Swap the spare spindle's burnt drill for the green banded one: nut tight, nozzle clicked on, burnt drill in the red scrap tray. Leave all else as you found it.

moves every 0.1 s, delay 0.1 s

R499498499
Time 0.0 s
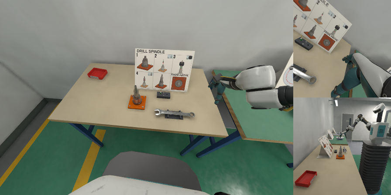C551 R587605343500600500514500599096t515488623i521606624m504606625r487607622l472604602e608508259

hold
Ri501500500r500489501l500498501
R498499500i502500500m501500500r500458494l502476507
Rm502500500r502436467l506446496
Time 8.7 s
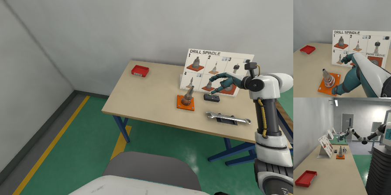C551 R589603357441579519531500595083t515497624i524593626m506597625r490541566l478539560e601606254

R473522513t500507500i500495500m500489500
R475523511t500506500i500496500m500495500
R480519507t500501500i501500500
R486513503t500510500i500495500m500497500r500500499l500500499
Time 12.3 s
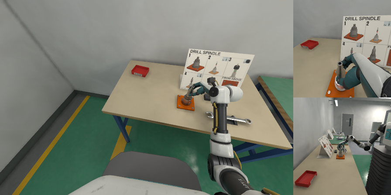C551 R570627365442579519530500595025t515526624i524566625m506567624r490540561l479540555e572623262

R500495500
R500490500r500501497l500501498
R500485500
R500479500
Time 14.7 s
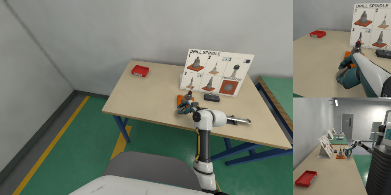C551 R551644342444581518530500595022t515529624i523562625m504569625r490543556l478542551e551634238

R499508500
R499504499
Rt500528489m501481492
hold
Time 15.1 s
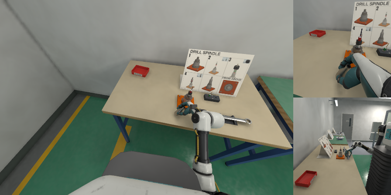C550 R551646342444581519530499595022t516529624i523563625m504569625r490543556l478542551e551634237

hold
R499499501500500500500
hold
Rt499528489
R499499500
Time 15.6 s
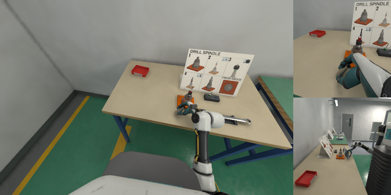C550 R551646342444581519530499595022t516529624i523563625m505568625r490543556l478542551e551634237

hold
hold
R499499501
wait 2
R499499500
hold
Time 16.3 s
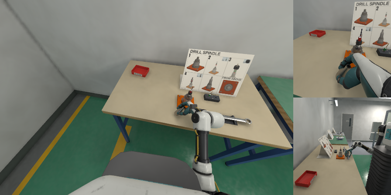C550 R551646342444581519530499595022t516529624i523563625m505569625r490543556l478542551e551634237

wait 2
Rt499518494i499494498m500488495
Rt500503499i500499499m500498499
Rt500498500i500502500m500502500
Rt500497500i500504500m500504500
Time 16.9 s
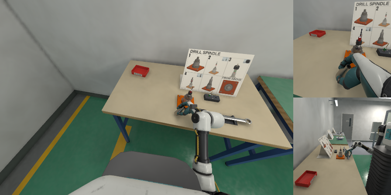C551 R551646342444581519530499595024t515527624i524563625m505569625r490543556l478542551e551634237

Rt500492500i500509500m500508500r500499501l500499501
Rt500489501i500512501m501510500r500499502
Rt500492501i500509501m501504500r500498506l501498505
Rt500497501m501499500r500499504l501499504
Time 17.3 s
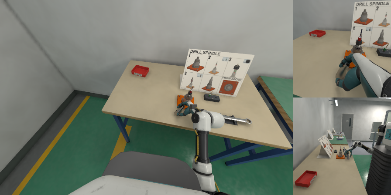C551 R551646342444581519530499595042t515519624i524574625m506579625r490542557l478541552e551634237

Rr500497504l501498504
Rt500501500r500499505l500500504
Rl500500504
hold
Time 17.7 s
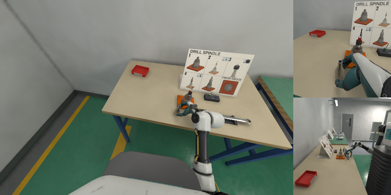C551 R551646342444581519530499595043t515518625i524576626m506576625r490540564l479539557e551634237

hold
Rr500500501
hold
hold
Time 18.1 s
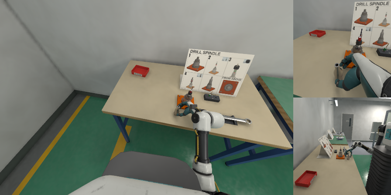C551 R551646342444581519530499595043t515518625i524576626m506576625r490540566l478539559e551634237

R503497498
R507493496499500500500
R513485495
R516478494
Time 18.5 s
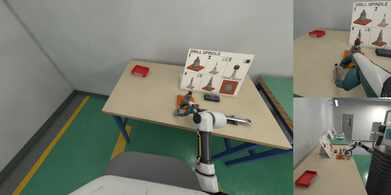C551 R553644341444581518530499595043t515518625i524576626m506576625r490540566l478539559e553634236

R518474493
R517474494
R513479495
R508485497
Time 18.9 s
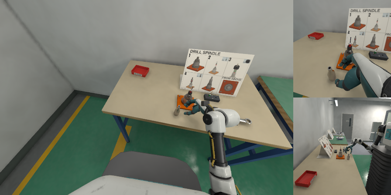C551 R560635339444581518530499595043t515518625i524576626m506576625r490540566l478539559e566631234

R504492498
hold
hold
hold
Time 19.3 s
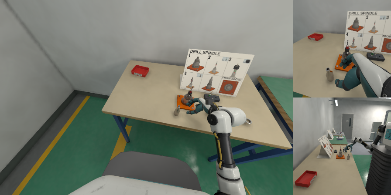C551 R562633338444581518530500595043t515518625i524576626m506576625r490540566l478539559e573629234

hold
hold
R500499501
hold
R499499501
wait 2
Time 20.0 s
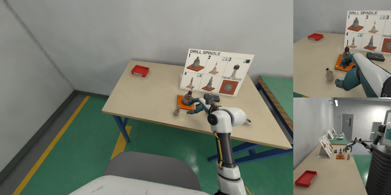C551 R562633338444581518530500595043t515518625i524576626m506576625r490540566l478539559e573629234

Rt500499500i500501500m500499500
Rt499493501i498509501m499490495
Rt499482501i495519501m499475479
Rt500475499i494522499m500469459
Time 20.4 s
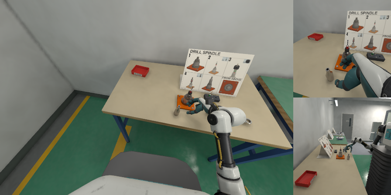C551 R562633339444581518530500595046t515514625i523581626m506570623r490540566l478539559e573629234

Rt500477497i494520497m500479460
Ri498512497m500494473
Ri497506498m501499490
Rm501499494
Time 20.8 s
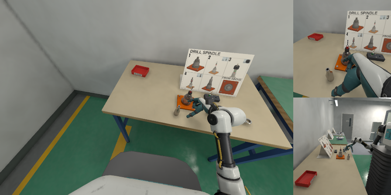C551 R562633339444581518530500595070t515489623i517604624m505544579r490540566l478539559e573629234

Rm501499496
R499499500t501501501i500499501m500500497
R503499500499500498500t501515501i500483499
R510500499499500497500t500517498i500482497
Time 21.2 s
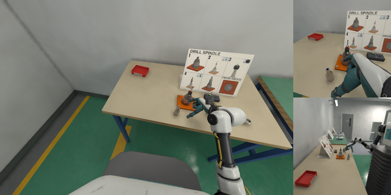C551 R562633339444581518530500595071t515488623i515605624m506543574r490540566l478539559e573629234

R521501498499500494500t500514498i500485495
R531503497499499491500t500509493i501487484
R540505497498499488500t501511486i501489486
R546506497497499486500t501512485i501490489
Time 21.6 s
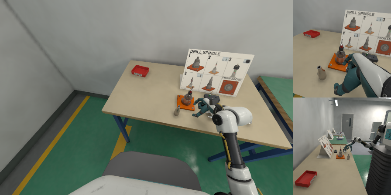C551 R572634338452586516529498596039t515507620i516580614m506544574r490540566l478539559e581625232

R549506497497499486500t501511489i501498497
R550505496498498485500t500504496i501497500
R550506496498498485500t500504499i500498500
R550506496498499485500t500504499i500495499m500500499r500500499
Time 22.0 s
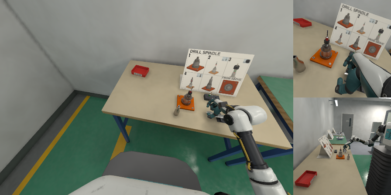C551 R592637336469594512527496596025t517519607i517574608m506544574r490540566l478539559e595616229

R551506496497499485500t500502500i500499500m500500499r500501500
R550506496497499485500t500505499i501494498m500500498r500500499l501500499
R547505497498498485500t500499500i500501500m500500501r500500501l501500500
R541505497498499487500t500499500i500502501m500500501
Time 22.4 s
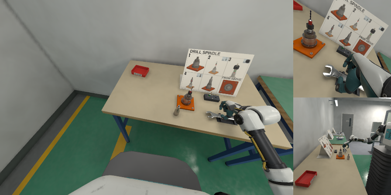C550 R613641334488599508524495597018t516523606i517569606m506544573r490540566l479539559e604608228

R533503497498499490500l500500501
R523502498499500493500
R513500499500500495500
hold
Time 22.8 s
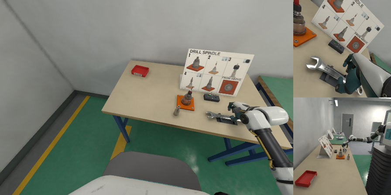C551 R626642333500600506522494597022t516521606i517573608m506544574r490540567l479539560e607604228

R500499500
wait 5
R498498500
hold
R498498500
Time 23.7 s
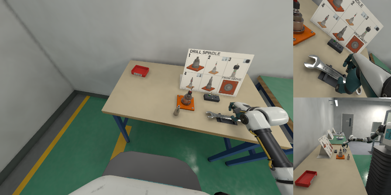C551 R627643333502600506522494597022t516521606i517573608m506544574r490540567l479539560e607604228

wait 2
R499500500t500501500i500498500
R499505500500499500500t500502500i500497499r500500499l500500499
R499512500500498500500t501506499i501494498m500500498r500500497l500500498
R499520500t500502499i500498499m500500499r500500499l500500499
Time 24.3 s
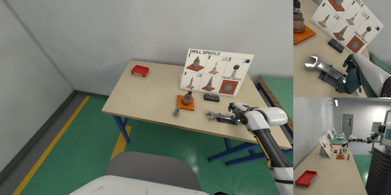C550 R627644333501600506521494597020t516522606i517571607m506544574r490540566l479539559e606605228

R499525501500498500500t501500500i499501500m500500501r500500501l500500501
R499523501t500498501i499502501m500500501
R499516500m500500501r500500501
R499508499
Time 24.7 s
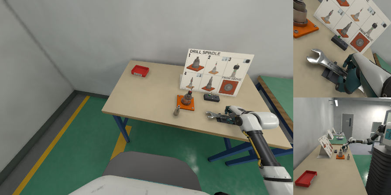C551 R627653334501600506519494598018t517524606i517570607m506544574r490540566l478539560e602610229

hold
hold
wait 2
Rt501505499i501495500
hold
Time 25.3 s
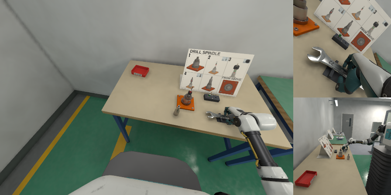C551 R627655334501600506519494598018t517523607i517570607m506544574r490540566l478539560e601611229

Rt500505500
Ri500495500
Rt499497500i500495500
Ri500495500
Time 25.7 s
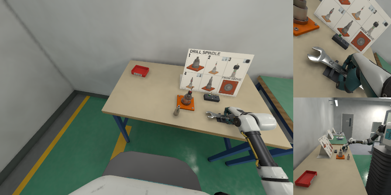C550 R627655334501600506519494598011t517528607i518564608m506543574r490540566l478539560e601611229

Rt500500499i500499499l500500499
R499499500t501505499i501497498m500500498r500500498l500500498
Rt501509497i501494496m500500497r500500497l501500497
Rm500500497r500500497
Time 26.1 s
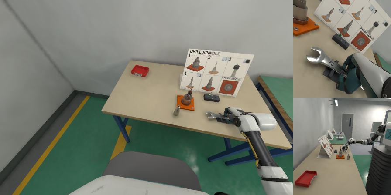C551 R627655334501600506519494598010t517528606i518562607m506544573r490540565l478539559e601611229

Rt500508498i501492497m500500497r500500497l501501497
Rm500500497r500500497
Rm500500497r500500497l500500498
Rt501507497i502491496m500500497r500500497l500500498
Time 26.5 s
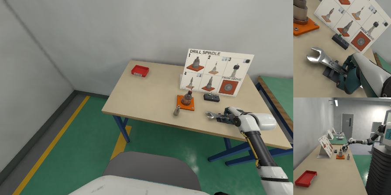C550 R627655334501600506519494598008t517529606i518562607m506544569r490540562l479540555e601611229

Rm500500497l500500498
Rm500500497r500501497l500501498
hold
R499498500i501491496m500500497r500501498l500501498
R499492500
R499485500500501500500
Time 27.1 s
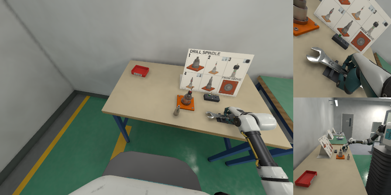C550 R627655334501600506519494598008t518530606i518562608m506544565r490541558l478541552e601611229

R499476501500505500500m500501499r499501499
R499470500500510500500
R498464500500515500500
R497460500500518500500m500501500r500502499
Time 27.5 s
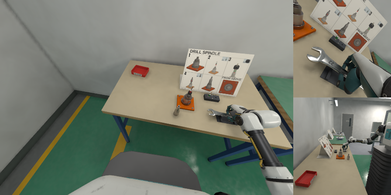C551 R627648334501600506525494597009t518530607i518562608m506544563r490542557l478541551e603609229

R492464501499519500500
R486470500499519500500
R475480501499519500500
R465488501499519500500
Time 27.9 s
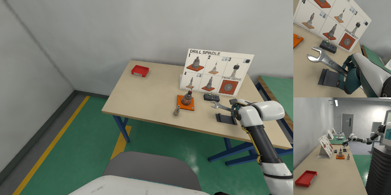C551 R624635334502600505549494587009t518530607i518562608m506545563r490543556l478541551e602610233

R457494501499519500500
R454496501499519500500
R454498500499519501500
R455499501499518501500
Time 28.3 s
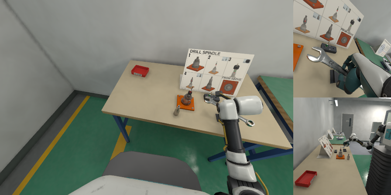C551 R610632334503600504570495572009t518530607i518562608m506545563r490543556l478541551e579625245

R458499504498515500500
R463499508498511500500
R473498510
R483498509
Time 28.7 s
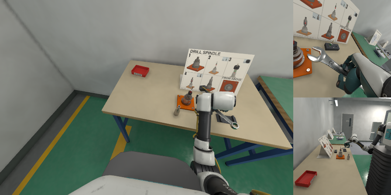C551 R595632335503600502583496555009t518530607i518562608m506545563r490543556l478541551e552629258

R491498506500500500500
hold
hold
hold
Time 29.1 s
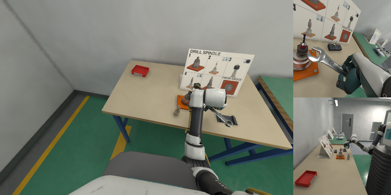C551 R591632338503600502584496554009t518530607i518562608m506545563r490543556l478541551e546628261

Rt499507496
hold
hold
hold
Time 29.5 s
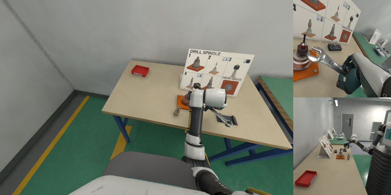C551 R590632338503600502584496554009t517530607i518562608m506545563r490543556l478541551e546628261

hold
R500498498
hold
hold
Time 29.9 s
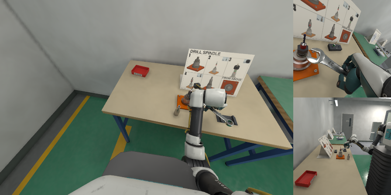C551 R591632338503600502584496554009t517530607i518562608m506545563r490543556l478541551e546629261

hold
hold
R498497501501501500500
R496497503501502500500
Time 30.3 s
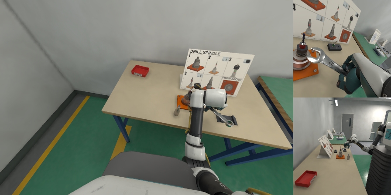C551 R591632337503600502584496554009t517530607i518562608m506545563r490543556l478541551e546629261

R495497504
R494498504
R494498504
R494498503
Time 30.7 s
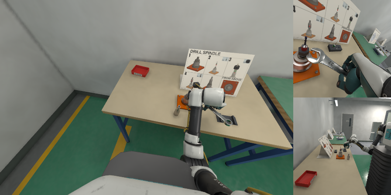C551 R590632339503600503585496552009t517530607i518562608m506545563r490543556l478541551e545628262

R494497503
R494498503
R494498504
R494498504
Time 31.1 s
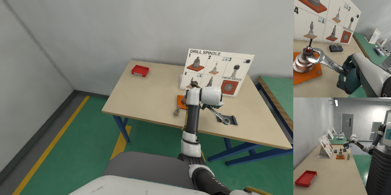C551 R588632341503600503585496552009t517530607i518563608m506545563r490543556l478541551e542627263

R494497504
R494497503
R494497503
R495498502
